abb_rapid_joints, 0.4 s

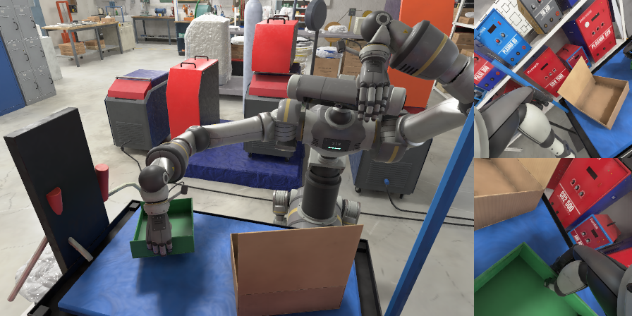R joints 113 64 -75 71 -86 73 158, 724 -443 923, -19 -9 -98, 87 45 -21, 0, tips 13 32 104, 18 45 106, 4 45 104, -11 43 102, -23 42 92. L joints 161 22 -65 101 98 -115 82, 508 11 1291, 0 0 -100, -100 0 0, 81, tips 13 10 103, 18 -89 104, 3 -89 105, -11 -90 102, -24 -88 86. Torso joints 134. Camera 1238 -120 1535, -85 -21 -49, -24 97 1
T_ROB_R: MoveAbsJ [112.5,64.3,-75.1,70.8,-86.4,72.8,157.7], vmax, fine, tool0;
T_ROB_R: g_MoveTo 0.0;
T_ROB_R: Set_thumb [12.7,32.4,104.0];
T_ROB_R: Set_index [17.6,45.0,105.7];
T_ROB_R: Set_middle [3.5,44.6,103.6];
T_ROB_R: Set_ring [-11.0,42.6,101.9];
T_ROB_R: Set_little [-22.7,42.3,91.9];
T_ROB_L: MoveAbsJ [160.7,21.7,-64.8,101.1,98.5,-115.2,82.0], vmax, fine, tool0;
T_ROB_L: g_MoveTo 80.6;
T_ROB_L: Set_thumb [12.6,10.3,103.3];
T_ROB_L: Set_index [17.7,-89.0,104.3];
T_ROB_L: Set_middle [3.4,-89.5,105.3];
T_ROB_L: Set_ring [-10.6,-90.1,102.1];
T_ROB_L: Set_little [-23.6,-87.9,85.7];
Set_torso [134.0];

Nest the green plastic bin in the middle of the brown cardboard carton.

T_ROB_R: MoveAbsJ [116.4,63.9,-73.8,71.5,-87.0,77.9,159.5], vmax, fine, tool0;
T_ROB_R: Set_thumb [13.3,52.4,95.1];
T_ROB_R: Set_index [16.6,31.2,99.5];
T_ROB_R: Set_middle [3.7,42.6,102.7];
T_ROB_R: Set_ring [-10.4,40.0,100.7];
T_ROB_R: Set_little [-23.1,42.7,91.9];
